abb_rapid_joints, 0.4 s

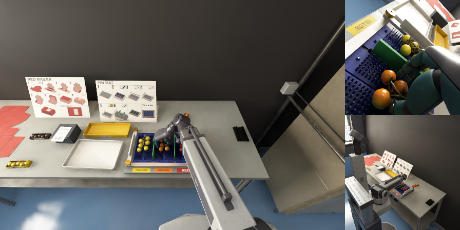R joints -15 80 40 38 -74 -84, 525 249 64, 0 1 -100, -2 100 1, 37, tips 15 19 122, 24 71 123, 7 70 122, -9 31 77, -18 33 68. Torso joints 701. Base. Head 1 46. Camera 34 173 832, 70 2 -72, 3 -100 0
MoveAbsJ [-15.5,80.3,39.9,37.8,-73.8,-84.4], vmax, fine, tool0;
g_MoveTo 36.6;
Set_thumb [14.9,19.0,122.4];
Set_index [23.9,71.5,123.2];
Set_middle [6.5,69.6,122.3];
Set_ring [-8.7,31.5,77.3];
Set_little [-18.0,32.6,67.6];
Set_torso [700.8];
Set_base [0.0,0.0,0.0];
Set_head [1.4,45.8];

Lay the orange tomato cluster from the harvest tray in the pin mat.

MoveAbsJ [-15.7,84.6,35.8,37.0,-77.2,-81.6], vmax, fine, tool0;
g_MoveTo 39.2;
Set_thumb [14.6,20.3,122.5];
Set_index [23.9,71.6,122.9];
Set_middle [6.8,77.1,123.6];
Set_ring [-8.8,31.6,77.5];
Set_little [-18.0,32.6,70.6];
Set_base [0.0,0.2,0.0];
Set_head [1.5,45.8];
